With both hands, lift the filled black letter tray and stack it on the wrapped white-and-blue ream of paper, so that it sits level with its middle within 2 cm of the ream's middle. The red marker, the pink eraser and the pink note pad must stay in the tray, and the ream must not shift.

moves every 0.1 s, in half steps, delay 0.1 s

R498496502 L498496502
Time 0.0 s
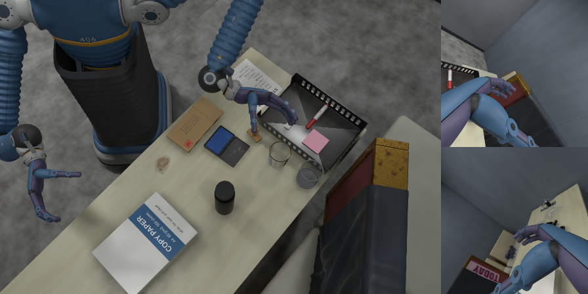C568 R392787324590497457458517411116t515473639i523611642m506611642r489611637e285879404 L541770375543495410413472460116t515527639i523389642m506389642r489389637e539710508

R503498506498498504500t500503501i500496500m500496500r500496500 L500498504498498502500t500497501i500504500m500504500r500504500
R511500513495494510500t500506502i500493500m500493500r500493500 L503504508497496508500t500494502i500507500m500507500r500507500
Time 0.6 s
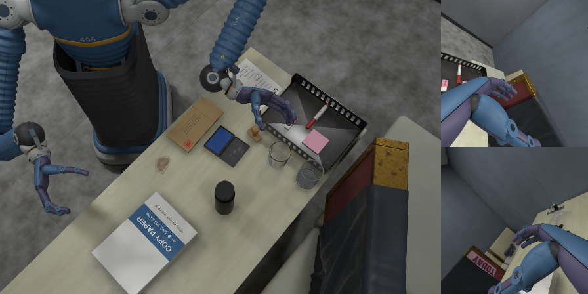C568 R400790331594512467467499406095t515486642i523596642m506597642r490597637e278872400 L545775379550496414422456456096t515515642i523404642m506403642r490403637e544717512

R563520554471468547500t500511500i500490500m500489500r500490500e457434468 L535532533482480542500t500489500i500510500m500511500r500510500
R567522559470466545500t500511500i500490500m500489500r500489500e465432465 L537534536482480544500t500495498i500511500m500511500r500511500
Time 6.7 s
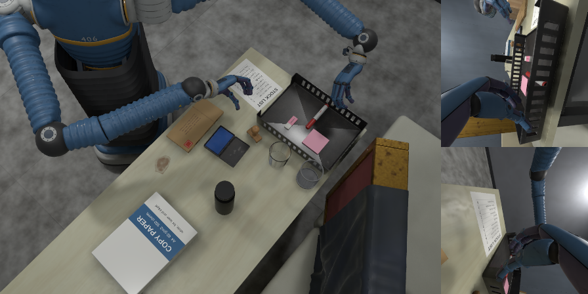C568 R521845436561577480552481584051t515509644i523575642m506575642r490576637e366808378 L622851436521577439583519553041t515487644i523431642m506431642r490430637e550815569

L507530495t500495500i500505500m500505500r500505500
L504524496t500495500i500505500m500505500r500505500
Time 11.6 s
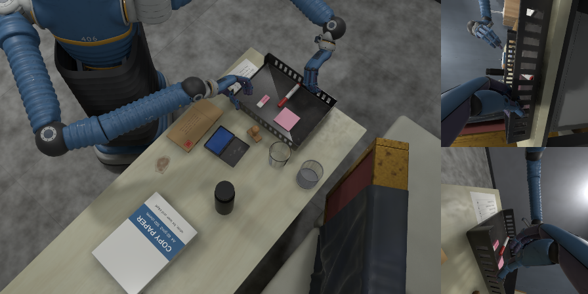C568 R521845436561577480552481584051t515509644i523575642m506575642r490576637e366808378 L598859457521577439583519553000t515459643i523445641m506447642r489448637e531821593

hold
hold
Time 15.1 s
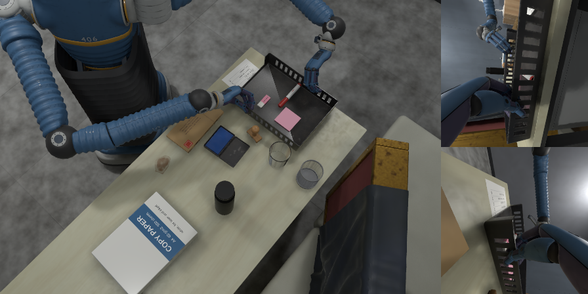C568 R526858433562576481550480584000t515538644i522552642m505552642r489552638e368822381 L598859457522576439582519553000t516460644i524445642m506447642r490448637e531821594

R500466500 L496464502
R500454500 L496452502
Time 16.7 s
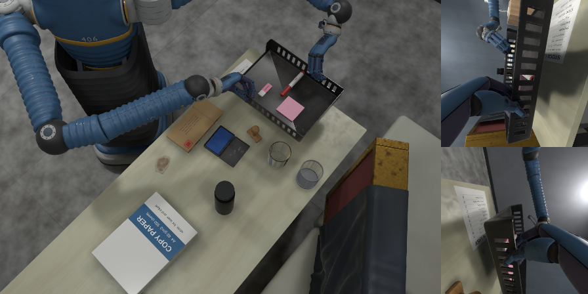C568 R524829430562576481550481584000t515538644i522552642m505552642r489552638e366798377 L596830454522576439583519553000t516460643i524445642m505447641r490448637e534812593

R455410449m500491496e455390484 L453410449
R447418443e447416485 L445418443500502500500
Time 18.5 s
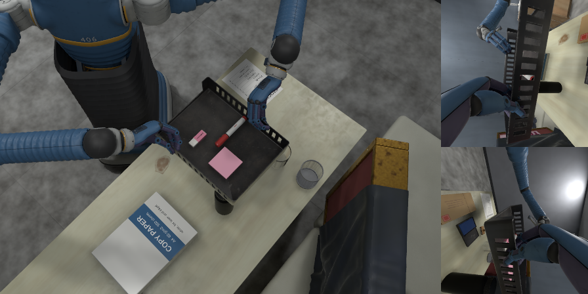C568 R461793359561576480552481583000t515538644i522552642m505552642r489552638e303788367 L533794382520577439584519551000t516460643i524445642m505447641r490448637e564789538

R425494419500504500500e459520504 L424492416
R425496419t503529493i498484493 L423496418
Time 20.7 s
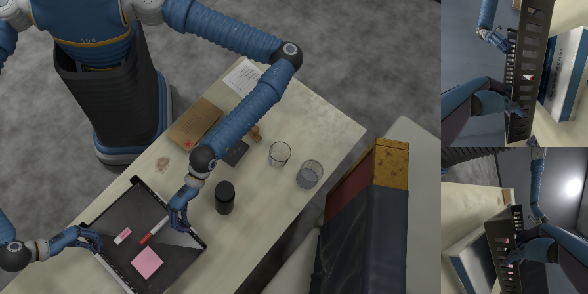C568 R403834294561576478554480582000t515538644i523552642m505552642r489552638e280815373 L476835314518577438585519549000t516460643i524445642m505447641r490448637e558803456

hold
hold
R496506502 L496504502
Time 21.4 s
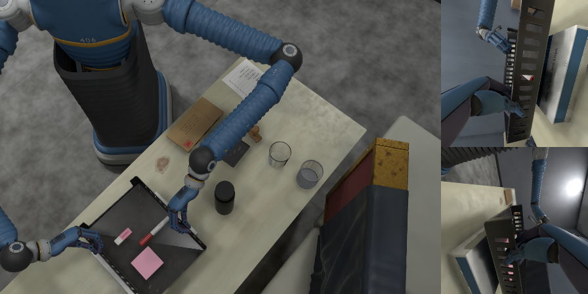C568 R403839294561576478554480582000t515538644i523552642m505552642r489552638e279818374 L475840314519577439585518549000t515459643i522445642m506447642r490448638e558806456

R498522502 L496522504
R498520502 L498518504
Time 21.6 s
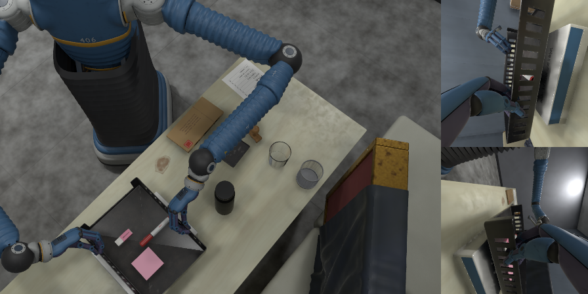C568 R402842294561576478554480582000t515538644i523552642m505552642r489552638e279819374 L475843315519577438585519549000t515459643i522445642m506447642r490448638e558807456

R498516502 L498514502
R498508502 L498506502
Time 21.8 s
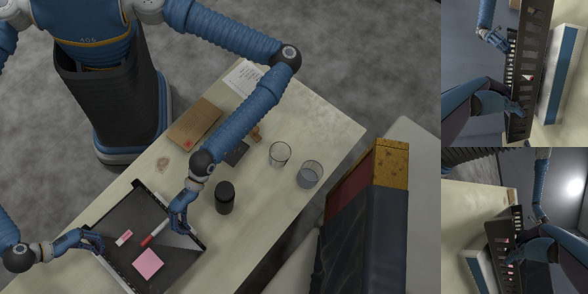C568 R402844294561576478554480582000t515538644i523552642m505552642r489552638e279820375 L475846315519577439585519549000t515459643i522445642m506447642r490448638e558807456

R498504502 L498502502
hold
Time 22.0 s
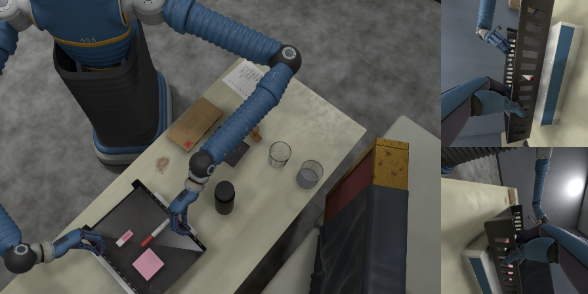C568 R402845294561576478554480582000t515538644i523552642m505552642r489552638e279821375 L475847314519577438585519549000t515459643i522445642m506447642r490448638e558808456

hold
hold
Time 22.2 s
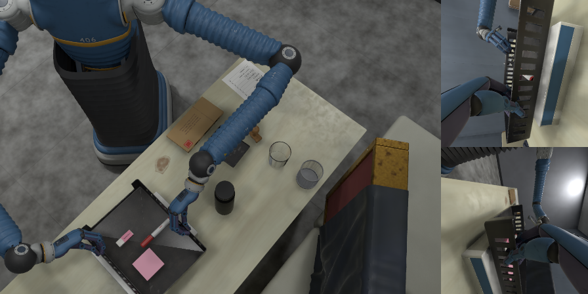C568 R402846294561576478554480582000t515538644i523552642m505552642r489552638e279821375 L475847314519577438585519549000t515460643i522445642m506447642r490448638e558808456

hold
R500496502t502522496i498487494m500494497r501495498 Lt502477495i498513494m500507496r500504498
R500494502t501507499i499496498m500498499r500498499 L498496502t501492499i500504498m500503499r500501499
Rt500499500i500501500m500501500r500501500 Lt500501500i500499500m500499500r500499500
hold
Rt500501500i500501500m500501500r500501500 Lm500499500r500499500
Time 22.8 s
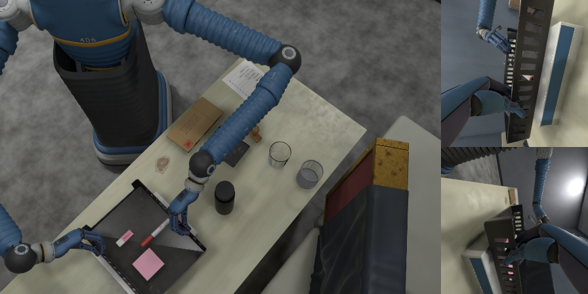C568 R402846294560576478555481581003t515535644i523553642m505553642r489553638e279821375 L475847315519577438585519549002t515461643i522444642m506446642r490447638e558808456

R498494502t500501500r500501500 L498494502t500500501i500499500m500499500r500499500
R498486504t500499501i500503500m500503500r500503500 L496486504t500502501i500497500m500497500r500497500
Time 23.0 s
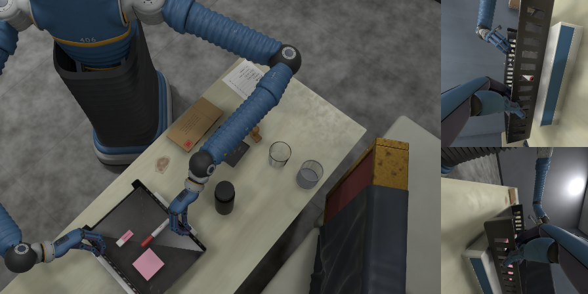C568 R402846294560577477555481581004t515534644i523554642m505554642r489554638e279821375 L475847315519577439585519549003t514462643i522443642m506445642r490446638e558808456

R495474506t499492501i500507500m500506500r500506500 L495474506500502500500t500510501i500493500m500494500r500494500
R491456509t500486500i500509500m500509500r500508500e494480497 L491456509t500519501i500490500m500491500r500491500
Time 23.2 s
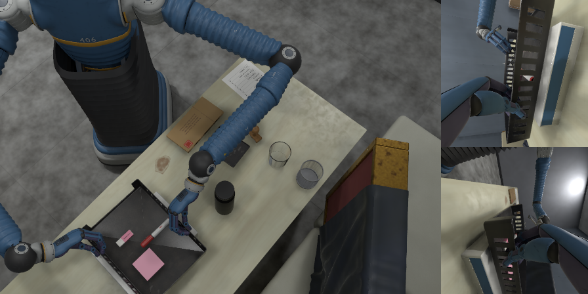C568 R402844294560577477555481581007t515533645i523556642m506555642r489556638e278820375 L475845315519577439585519549006t514463644i522441642m506443642r490444638e558807456

R485442513t500484500i500510500m500510500r500510500e488472497 L487442513t500518500i501489500m500490500r500490500
R476428520t500487499i500510500m500511500r500510500e482470500 L478428520t500514499i501489500m500490499r500490500
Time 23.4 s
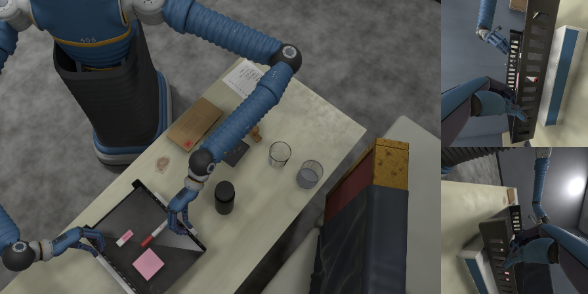C568 R402841295560577477555481581019t514527645i523561642m506560642r489560638e278818375 L475842315518577438585519548020t514472645i522436642m506439642r490440638e558806456

R471416527t500490499i500510500m500511500r500510500e476472504 L469416527t500511499i501490500m500490500r500490500
R462414537t500490499i500510500m500511500r500510500e463470509 L460410536t500510499i500490500m500489500r500490500
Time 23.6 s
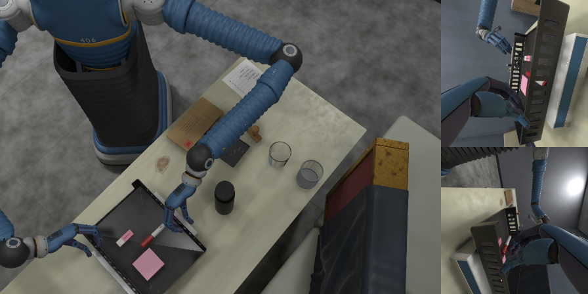C568 R399832297560577477555481581038t515515644i523569642m506569642r489568638e272813375 L472833318518577438585519548040t514484644i523427642m506430642r490431638e558803456

R456422542t500490499i500510500m500510500r500511500e457474512 L456418542t500511499i500490500m500489500r500489500
R454432542t500489499i500510500m500510500r500511500e454478516 L454432544t500511499i500489500m500489500r500489500
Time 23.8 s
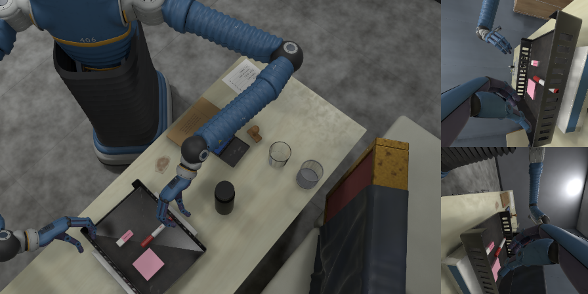C568 R395823301560577477556481581051t515510644i523576642m506576642r489575638e267810377 L467824322518577438586519548054t514491644i523420642m506423642r490424638e558801455

R458448540t500491499i500509500m500508500r500509500 L456448540t500509499i500491500m500492500r500492500
R467464533i500504500r501504500 L467466531i500496500m500496500
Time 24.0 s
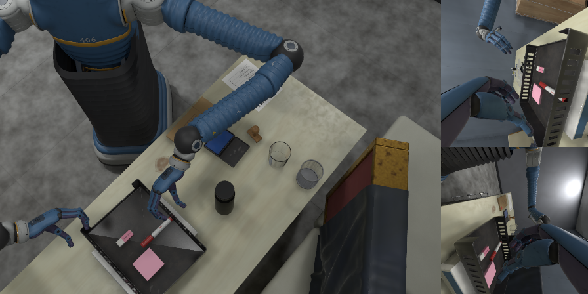C568 R390817305560577476556482581064t515503643i523582642m506583642r489582638e261808379 L463818326518577438585519548068t514498643i523413642m506416642r490417638e558799455

R476476524m500501500 L476476522i500501500m501500500
R487488513i500499500m500499500 L487488513m500502500
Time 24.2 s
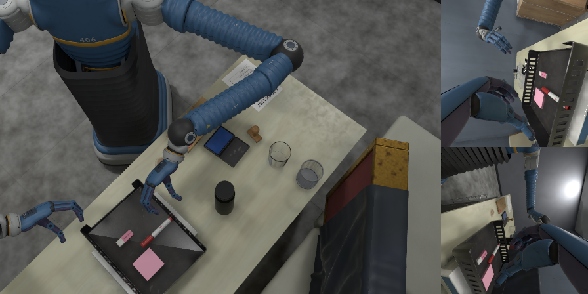C568 R387814309560577477556481581071t515499643i523585642m506585642r490585638e259807380 L460815329518577438585519548074t514501643i523411642m506414642r490415638e558798454

L495494506i500502500m500502500
Li500502500
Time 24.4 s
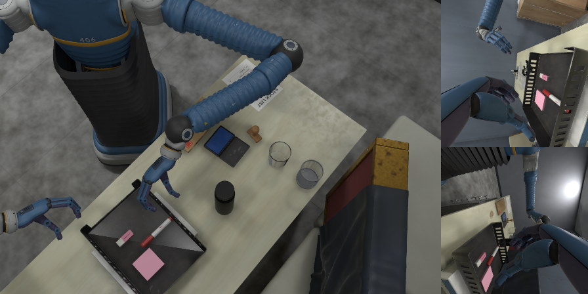C568 R386813309560577477555481581070t515499643i523585642m506585642r490585638e258807380 L459814330518577438585519548072t514501643i523412642m506415642r490415638e558798454

Li500503500
hold
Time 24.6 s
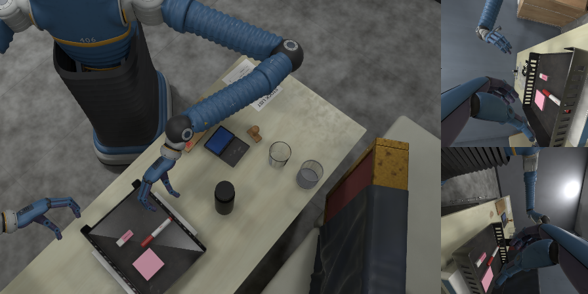C568 R386813309560577477555481581070t515499643i523585642m506584642r490585638e258807380 L459814330518577438585519548072t514501643i523414642m506416642r490415638e558798454

hold
L498496502
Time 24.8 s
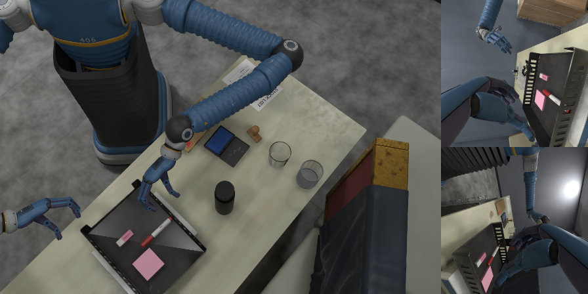C568 R386813309560577477555481581070t515499643i523585642m506584642r490585638e258807380 L459814330518577438586519548071t514501643i523415642m506416642r490415638e558798454

hold
L498496502
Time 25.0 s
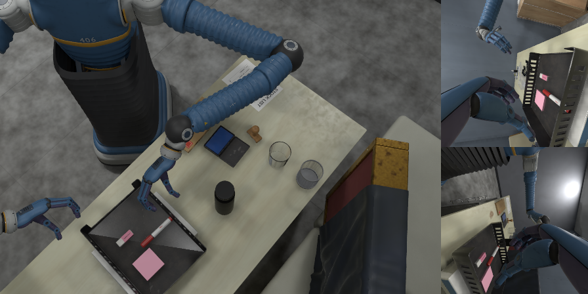C568 R386813309560577477555481581070t515499643i523585642m506584642r490585638e258807380 L459814330518577438585519548071t514501643i523415642m506416642r490415638e558798454

hold
hold
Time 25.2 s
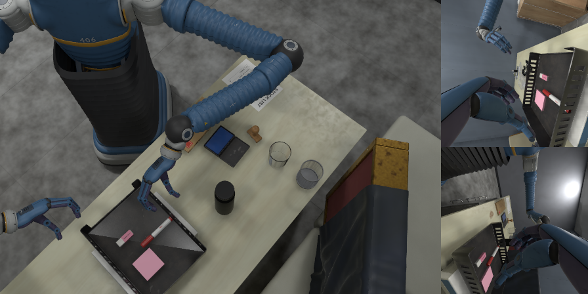C568 R386813309560577477555481581070t515499643i523585642m506584642r490585638e258807380 L459814330518577438585519548071t514501643i523415642m506416642r490415638e558798454

done
